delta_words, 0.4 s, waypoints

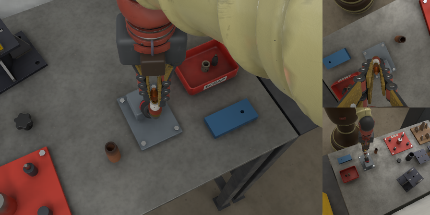R -19 532 290, -1 100 0, -100 -1 -6, 12. Camera 714, -1 90 44, 100 1 0

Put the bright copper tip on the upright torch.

R right 1 down 10 away 1 tipaway 0 close 5
